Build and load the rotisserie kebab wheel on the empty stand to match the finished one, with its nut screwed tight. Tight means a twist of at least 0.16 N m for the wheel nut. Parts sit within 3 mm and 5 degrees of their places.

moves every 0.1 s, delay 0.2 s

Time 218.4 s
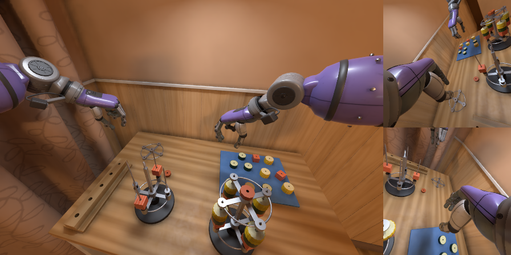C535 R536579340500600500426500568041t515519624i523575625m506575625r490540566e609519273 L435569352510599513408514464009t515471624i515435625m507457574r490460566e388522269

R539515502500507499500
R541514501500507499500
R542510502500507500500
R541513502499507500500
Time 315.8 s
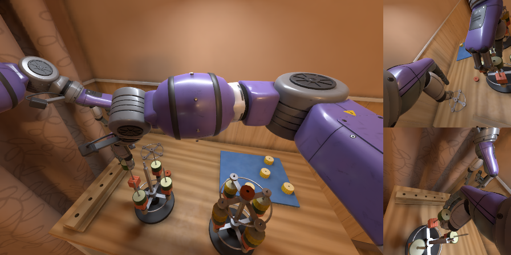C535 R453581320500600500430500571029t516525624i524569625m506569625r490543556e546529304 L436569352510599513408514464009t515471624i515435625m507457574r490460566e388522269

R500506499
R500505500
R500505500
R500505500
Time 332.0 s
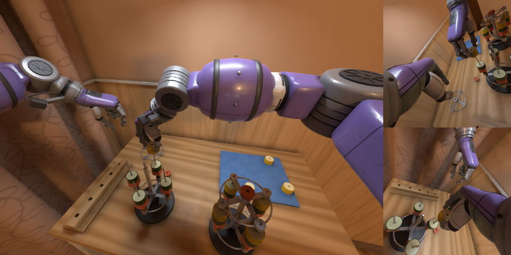C535 R470575331500600500422500562030t515524624i523569625m507571625r490543556e563527302 L436569352510599513408514464009t515471624i515435625m507457574r490460566e388522269

R500505500
R500505501
R500505501
R500505500
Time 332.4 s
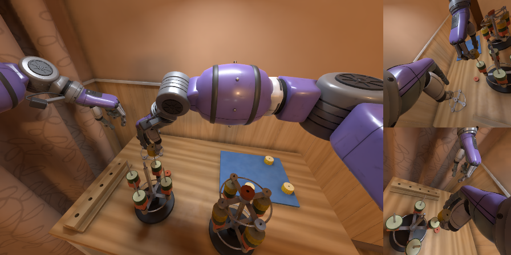C535 R470578331500600500422500562030t515524624i523569625m507571625r490543556e563528303 L436569352510599513408514464009t515471624i515435625m507457574r490460566e388522269

R500506499
R501505500
R501505500
R500505500
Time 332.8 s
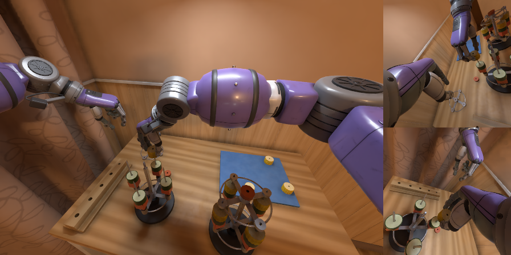C535 R470580331500600500422500562030t515524624i523569625m507571625r490543556e563530303 L436569352510599513408514464009t515471624i515435625m507457574r490460566e388522269

R500505500
R500505500
R500505500
R500505500
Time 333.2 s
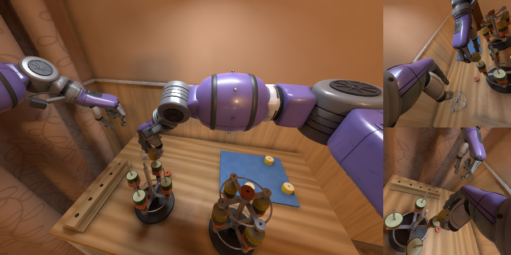C535 R470582331500600500422500562030t515524624i523569625m507571625r490543556e563531303 L435569352510599513408514464009t515471624i515435625m507457574r490460566e388522269

R500505500
R500506500
R500506500
R500506500
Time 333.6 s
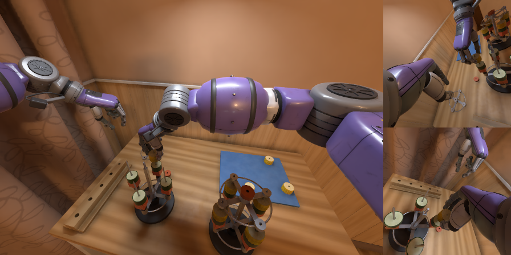C535 R470584331500600500422500562030t515524624i523569625m507571625r490543556e563533303 L436569352510599513408514464009t515471624i515435625m507457574r490460566e388522269

R500505500e499499500
R500505500
R500505501
R500506501
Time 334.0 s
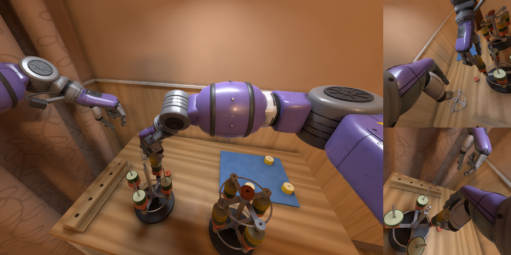C535 R470587331500600500422500562030t515524624i523569625m507571625r490543556e563533303 L436569352510599513408514464009t515471624i515435625m507457574r490460566e388522269

R500506500t502510498i499494499
R500505499
R500503499
R500501500
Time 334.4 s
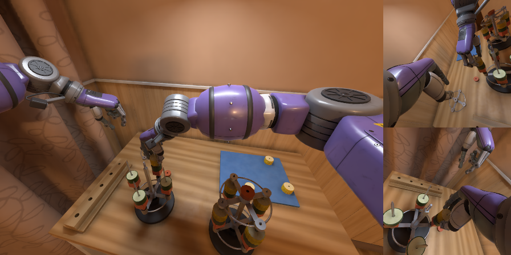C535 R470590332500600500422500562030t515524624i523569626m507570625r490543556e563535303 L436569352510599513408514464009t515471624i515435625m507457574r490460566e388522269

hold
hold
Rt501508499i499496499m500497500
Rt500503500i500499500m500499500
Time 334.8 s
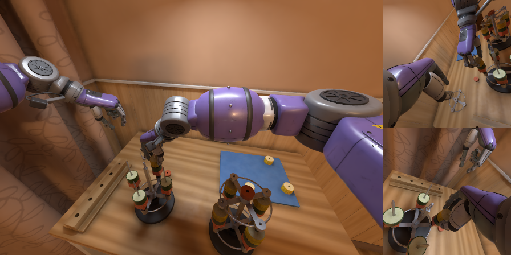C535 R470590332500600500422500562030t516524624i523569626m507570625r490543556e563535303 L436569352510599513408514464009t515471624i515435625m507457574r490460566e388522269

Rt500499500i500501500m500501500
Rt500499500i500501500
Rt500498500i500502500m500502500
Rt500498500i500502500m500503500
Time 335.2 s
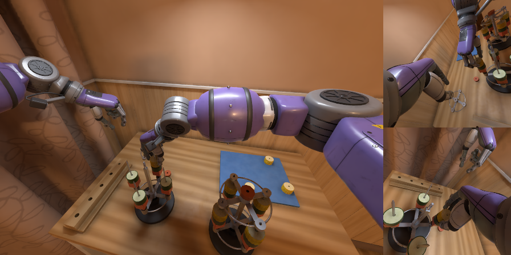C535 R470590332500600500422500562034t515522625i523570626m507572625r490543556e563535303 L436569352510599513408514464009t515471624i515435625m507457574r490460566e388522269

Rt500495500i500507500m500506500r500499502
Rt500494500i500508500m500506500r500499505
Rm500504500r500497506
Rr500498506
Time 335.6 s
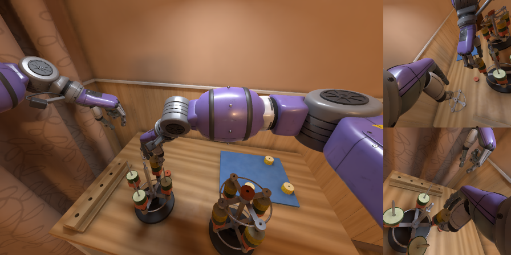C535 R470590332500600500422500562044t515517625i524577626m507577625r490542558e563535303 L436569352510599513408514464009t515471624i515435625m507457574r490460566e388522269

Rr500499505
hold
Rr500500502
hold
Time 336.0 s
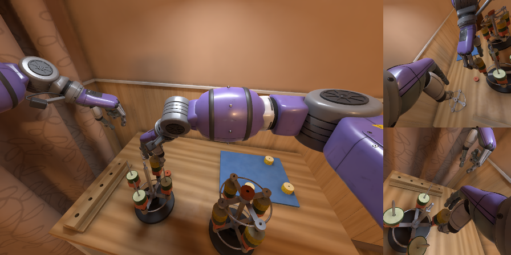C535 R470590332500600500422500562049t515515625i524579626m507579625r490540565e563535303 L436569352510599513408514464009t515471624i515435625m507457574r490460566e388522269

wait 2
R500495500t500499500
R500490500
R500484500
R500479500
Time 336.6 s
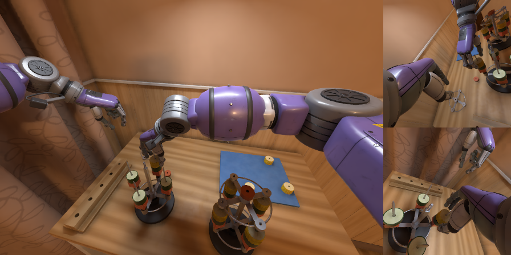C535 R470588332500600500422500562049t515514625i524579626m507579625r490540566e563534303 L436569352510599513408514464009t515471624i515435625m507457574r490460566e388522269

R500473501
R501469501
R508469501500499500500e507481496
R517474503500498500500
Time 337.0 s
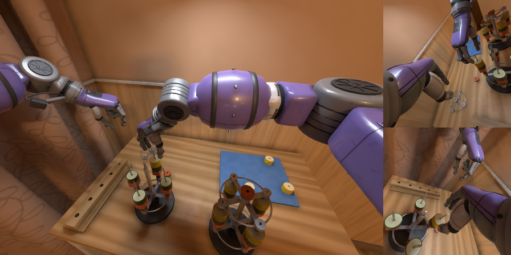C535 R470576332500600500422500562049t515514625i524579626m507579625r490540566e563528302 L435569352510599513408514464009t515471624i515435625m507457574r490460566e388522269

R530484505500497500500
R540497507499496500500
R544502507500495500500
R543502507500495500500
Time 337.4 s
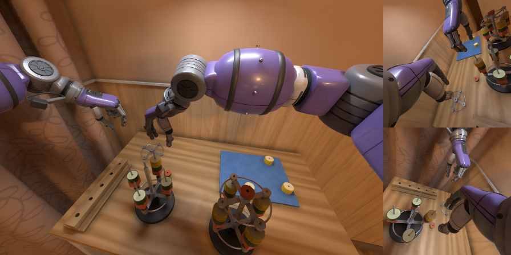C535 R482570334500600500419500559049t515514625i524579626m507579625r490540566e574526299 L436570352510599513408514464009t515471624i515435625m507457574r490460566e389522270

R542502506499496499500
R542503507499496499500e530504485
R544506506500495500500e530506482
R544510504500495500500e529510481
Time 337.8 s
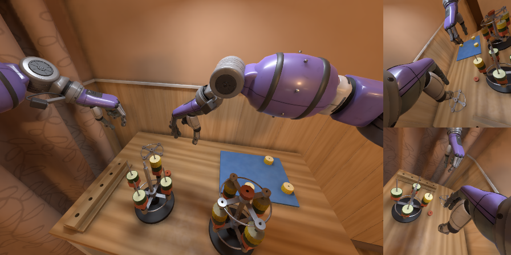C535 R501571337500600500415500553049t515514625i524579626m507579625r490540566e589529293 L435569352510599513408514464009t515471624i515435625m507457574r490460566e388522270

R541512501500496500500e526510481
R539518497499496499500e525512481
R537519494500495499500e524512479
R537522492500495500500e523512477
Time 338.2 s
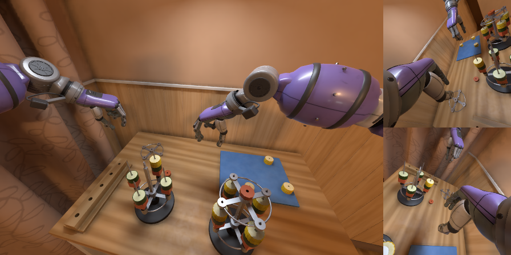C535 R520576337500600500412500547049t515514625i524579626m507579625r490540566e601534284 L435570352510599513408514464009t515471624i515435625m507457574r490460566e388522270

R538524491500496500500
R537525491499496500500
R536524492499495500500
R535523493500495500500
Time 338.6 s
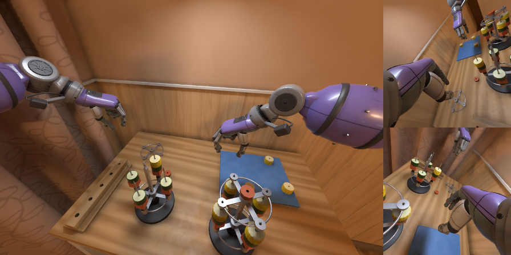C535 R536586333500600500409500541049t515514625i524579626m507579625r490540566e611539273 L436569352510599513408514464009t515471624i515435625m507457574r490460566e388522270

R535522492500496499500
R534523491500496499500
R528527493500496500500
R520531495
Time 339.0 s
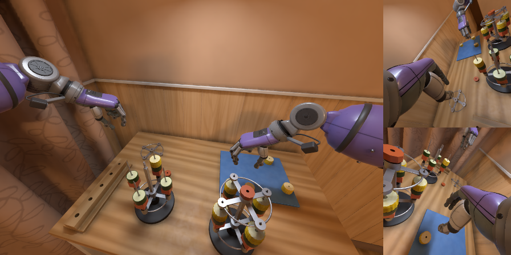C535 R551596329500600500406500534049t515514625i524579626m507579625r490540566e617543264 L436569352510599513408514464009t515471624i515435625m507457574r490460566e388522269

R511531497499499500500e501506497
R505529500
R501525502
R500522501
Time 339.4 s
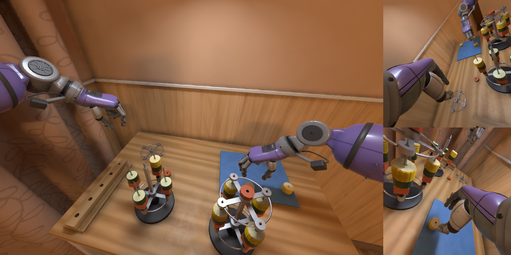C535 R557610328500600500405500532049t515514625i524579626m507579625r490540566e617546262 L435569352510599513408514464009t515471624i515435625m507457574r490460566e388522270

R500516500
R500511499
R500505500
hold
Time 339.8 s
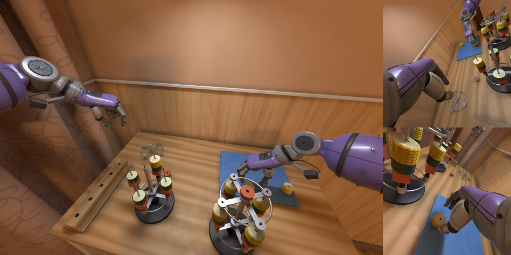C535 R557617328500600499405500532049t515514625i524579626m507579625r490540566e617549263 L436569352510599513408514464009t515471624i515435625m507457574r490460566e388522269

hold
hold
R500509499
R500518499
R500520499
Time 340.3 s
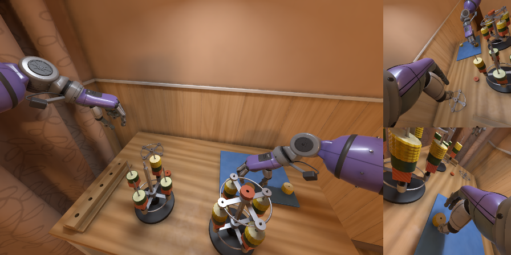C535 R557619328500600500405500532049t515514625i524579626m507579625r490540566e616550263 L435569352510599513408514464009t515471624i515435625m507457574r490460566e388522269

R500516500
R500509500
hold
R500500500
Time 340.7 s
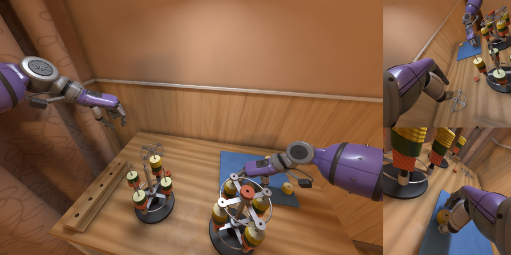C535 R557626328500600499405500532049t515514625i524579626m507579625r490540566e615553263 L436569352510599513408514464009t515471624i515435625m507457574r490460566e388522269

hold
Rt500503500i500497500m500497500
Rt500509500i500491500m500492500
Rt500502500i500499500m500499500
Rt500507499i500496499m500497499r500500499
Rt500504499i500494499m500496500r500500501
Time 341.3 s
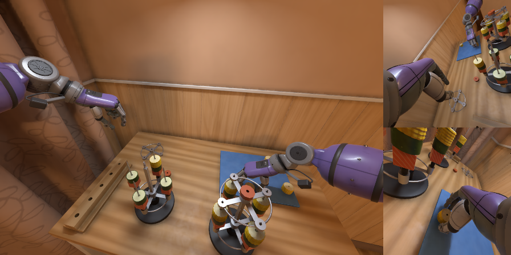C535 R557626328500600500405500532039t515519625i524574626m507574625r490540566e615553263 L436569352510599513408514464009t515471624i515435625m507457574r490460566e388522269

Ri500494500r500500501
Rt499500500i500496500m500496500
Rt500502500i500501500m499500500
Rt500508499i500499499m499499499r500500498
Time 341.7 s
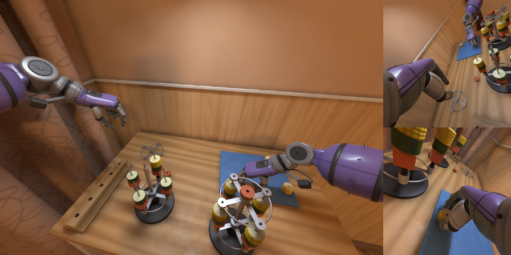C535 R557626328500600500405500532033t515522624i524570626m507571625r490540566e615553263 L436569352510599513408514464009t515471624i515435625m507457574r490460566e388522269

Rt501511498i499497499m500497499r500500497
Rt501509498r500500497
Rt501509498i499494499m500495498r500500497
Rm500494499r500500497
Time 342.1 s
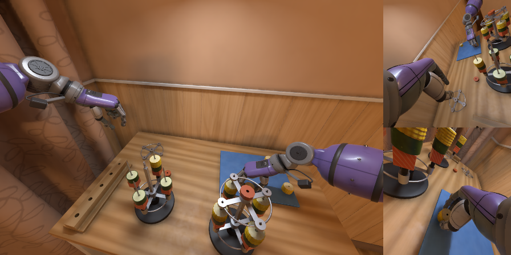C535 R557626328500600500405500532031t515524624i523570625m506572625r490540564e615553263 L436569352510599513408514464009t515471624i515435625m507457574r490460566e388522269

Rr500500497
Ri500495499m500495499r500500497
R500499500
R500495500t500509498r500501497
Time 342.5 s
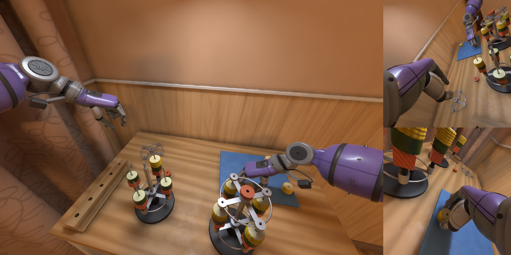C535 R557626328500600500405500532031t516524624i523569625m506571625r490540560e615553263 L436569352510599513408514464009t515471624i515435625m507457574r490460566e388522269

R499490500
R499484500
R500478499r500501499
R499472500e504486498
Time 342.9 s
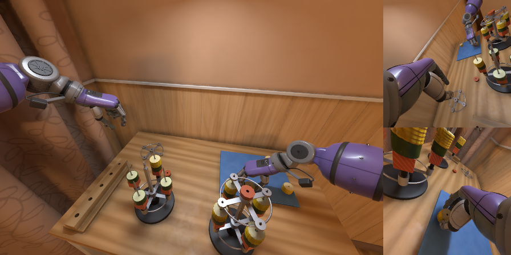C535 R557623328500600500405500532031t515524624i524569625m506571625r490541557e616551263 L436569352510599513408514464009t515471624i515435625m507457574r490460566e388522269

R497467500
R490463502r500501499
R482462503
R475466505
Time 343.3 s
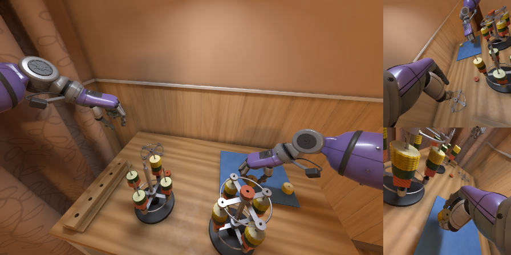C535 R556609328500600500405500532031t515524624i524569625m506571625r490542556e617545262 L435569352510599513408514464009t515471624i515435625m507457574r490460566e388522269

R470470508
R467471509
R466471509e485488523
R466472509500501500500
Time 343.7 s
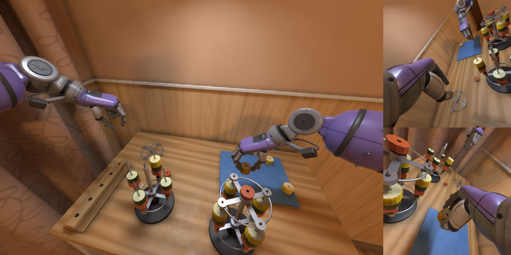C535 R544595330500600499405500532031t515524624i524569625m506571625r490543556e613542270 L435569352510599513408514464009t515471624i515435625m507457574r490460566e388522269

R466472510
R466473510
R466474510
R464475506
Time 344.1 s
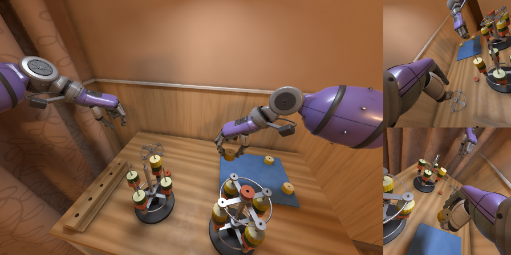C535 R529582335500600499405501533031t515524624i524569625m506571625r490543556e605537280 L436569352510599513408514464009t515471624i515435625m507457574r490460566e388522269

R463477501501501500500e477485518
R461481493e479485515
R460486484e480487513
R462494479e483491512
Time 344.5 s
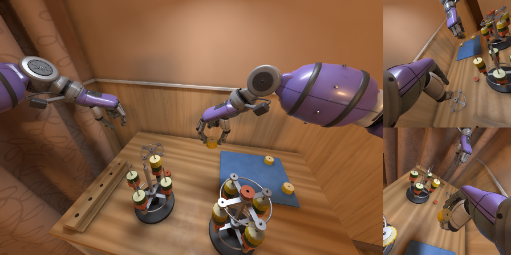C535 R513572337500600500406500534031t515524624i524569625m506571625r490543556e595531289 L436569352510599513408514464009t515471624i515435625m507457574r490460566e388521269

R463496476e483491511
R462498473e480492511
R463497474500501501500
R463498474
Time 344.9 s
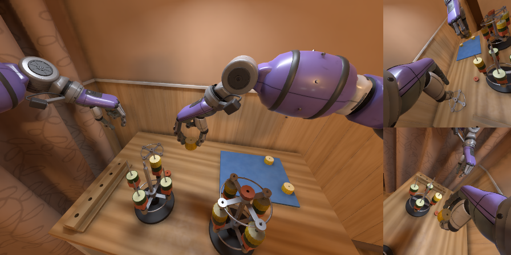C535 R496569327501600500406501534031t515524624i524569625m506571625r490543556e587527294 L436569352510599513408514464009t515471624i515435625m507457574r490460566e388522269

R463498475
R464497476
R467499477500500500500
R471504478e474492507
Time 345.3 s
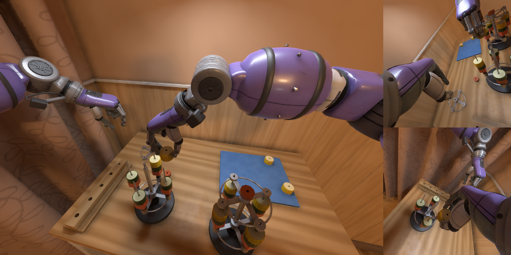C535 R480568316500600500406500534031t515524624i524569625m506571625r490543556e575524299 L435569352510599513408514464009t515471624i515435625m507457574r490460566e388522269

R477508482
R482509486
R485508488
R488506491
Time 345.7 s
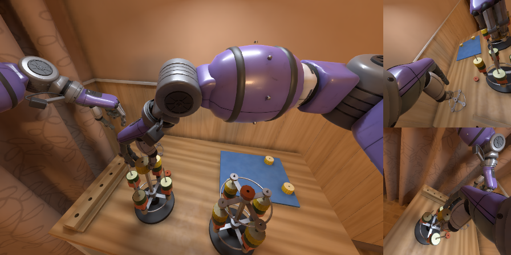C535 R469569308500600500406500535031t515524624i524569625m506571625r490543556e567521301 L436569352510599513408514464009t515471624i515435625m507457574r490460566e388522269

R492504494
R496502497
R499501499
hold
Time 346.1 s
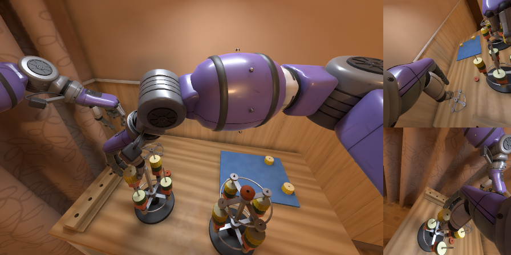C535 R464572304500600500406500535031t515524624i524569625m506571625r490543556e561522302 L435569352510599513408514464009t515471624i515435625m507457574r490460566e388522269

hold
R500501500
R500502500
R500503500
R500503500
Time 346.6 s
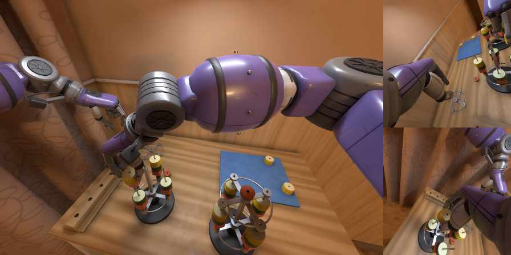C535 R463573303500600500406500534031t515524624i524569625m506571625r490543556e561523302 L436569352510599513408514464009t515471624i515435625m507457574r490460566e388522269

R500503500
R500503500
R500504500
R500505500t499508499m500495498
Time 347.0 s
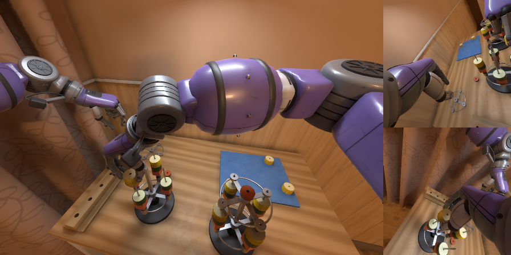C535 R463574303500600500406500534031t515524624i524569625m506571625r490543556e561523302 L436569352510599513408514464009t515471624i515435625m507457574r490460566e388522269

R499506500
R499506500
R500505500
R501505500
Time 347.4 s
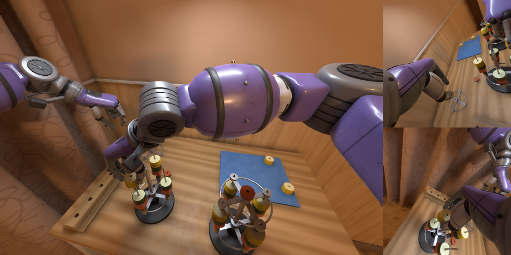C535 R463577303500600500406500534031t514523624i524569625m506570625r490543556e561525302 L435569352510599513408514464009t515471624i515435625m507457574r490460566e388522269

R501505500t501510498i499497500
R500505500
R500506500
R500506500
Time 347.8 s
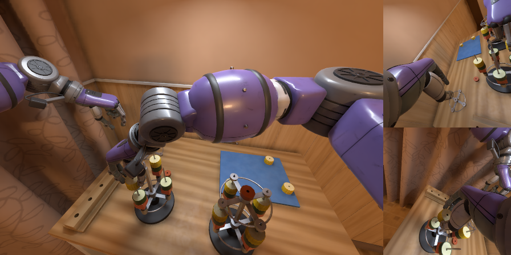C535 R463579303500600500406500534031t514524624i524569625m506570625r490543556e561526303 L436569352510599513408514464009t515471624i515435625m507457574r490460566e388522269

R500505500
R500505500
R500506500
R500506500
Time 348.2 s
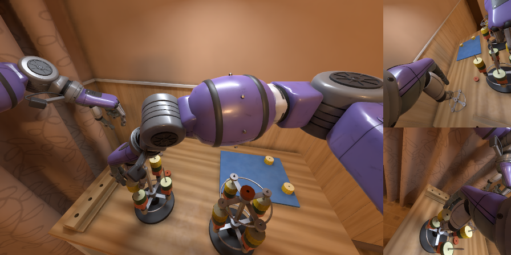C535 R463581303500600500406500534031t515524624i523569626m506570625r490543556e561528303 L436569352510599513408514464009t515471624i515435625m507457574r490460566e388522269

R500505500
R499505499
R500505499
R500505499
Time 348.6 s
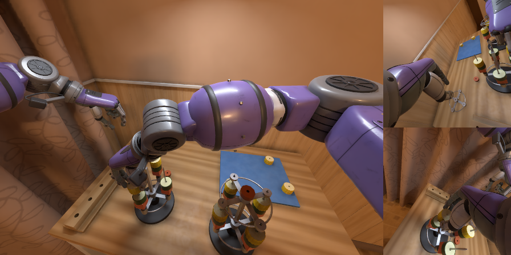C535 R463584303500600500406500534031t515524624i523569626m506570625r490543556e561529303 L436569352510599513408514464009t515471624i515435625m507457574r490460566e388522269

R500505500e499499499
R500505500
R500505501
R501507500
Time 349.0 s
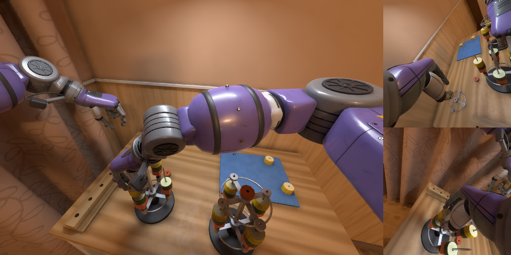C535 R463586303500600500406500534031t515524624i523569626m506570625r490543556e561530303 L436569352510599513408514464009t515471624i515435625m507457574r490460566e388521269

R501505500
R501505500
R500505500
R500505500
